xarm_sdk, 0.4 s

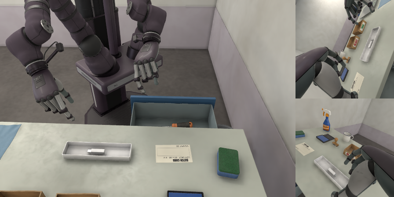R 463 -505 955, 21 30 -93, 90 -42 7, 54, tips 15 -6 140, 15 90 141, 6 35 80, -9 32 70, -22 32 63. L 570 -245 976, 43 -8 -90, -28 94 -22, 49, tips 15 3 140, 15 -87 141, 7 -35 80, -9 -32 70, -22 -32 63. Camera 1058 -683 1472, -57 50 -65, 67 74 -1
right.set_servo_cartesian([463.2, -505.1, 955.0, 175.8, -21.3, 66.5])
right.set_gripper_position(401)
right.move_thumb(15.3, -6.1, 139.5)
right.move_index(15.1, 90.2, 140.7)
right.move_middle(6.2, 35.5, 80.0)
right.move_ring(-9.1, 32.3, 70.2)
right.move_little(-21.9, 32.0, 62.9)
left.set_servo_cartesian([570.3, -245.4, 976.0, -166.3, 22.2, -158.2])
left.set_gripper_position(366)
left.move_thumb(15.5, 3.2, 139.7)
left.move_index(15.1, -87.0, 140.7)
left.move_middle(6.5, -34.8, 80.3)
left.move_ring(-8.8, -32.2, 70.2)
left.move_little(-21.9, -32.0, 62.9)

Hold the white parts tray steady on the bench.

right.set_servo_cartesian([466.6, -531.2, 924.5, 176.4, -27.2, 59.6])
right.set_gripper_position(403)
right.move_thumb(15.2, -6.1, 139.6)
right.move_index(15.2, 90.4, 140.7)
right.move_middle(6.2, 35.4, 79.4)
right.move_ring(-9.1, 32.3, 70.3)
right.move_little(-21.9, 32.0, 63.0)
left.set_servo_cartesian([562.2, -305.9, 958.7, -167.5, 28.9, -177.2])
left.set_gripper_position(368)
left.move_thumb(15.4, 3.4, 139.7)
left.move_index(15.2, -87.2, 140.7)
left.move_middle(6.7, -35.1, 80.0)
left.move_ring(-8.8, -32.2, 70.4)
left.move_little(-21.9, -32.0, 63.0)
